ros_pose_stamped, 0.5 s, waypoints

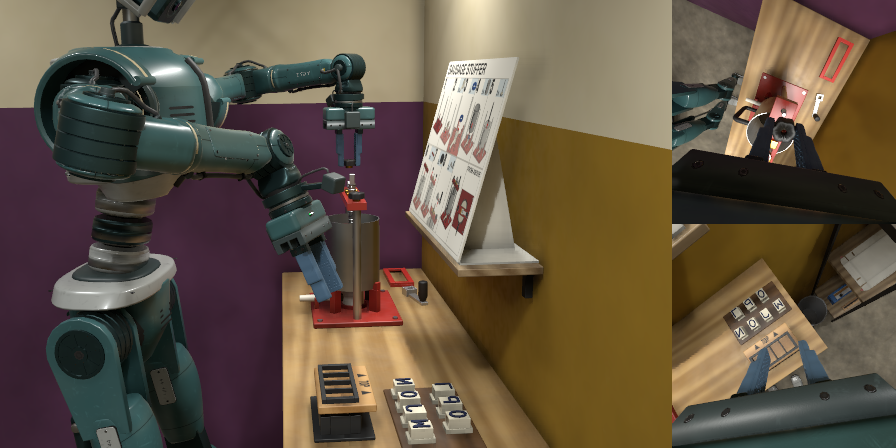R 392 -266 1025, 41 -10 -91, -23 -97 0, 40. L 371 403 1129, 0 0 -100, 95 31 0, 27. Base. Camera 504 -1284 1326, -10 98 -20, 100 9 -1
right_pose: {position: {x: 0.3920, y: -0.2661, z: 1.0255}, orientation: {x: 0.970, y: -0.114, z: 0.215, w: 0.024}}
right_gripper: {position: 0.0404}
left_pose: {position: {x: 0.3712, y: 0.4027, z: 1.1290}, orientation: {x: -0.589, y: -0.808, z: 0.000, w: 0.002}}
left_gripper: {position: 0.0273}
base: {forward: 0.0000, left: 0.0000, turn_left: 0.000}

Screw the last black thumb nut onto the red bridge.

right_pose: {position: {x: 0.3920, y: -0.2661, z: 1.0255}, orientation: {x: 0.970, y: -0.114, z: 0.216, w: 0.024}}
left_pose: {position: {x: 0.3709, y: 0.4039, z: 1.1030}, orientation: {x: -0.589, y: -0.808, z: 0.000, w: 0.001}}
left_gripper: {position: 0.0001}
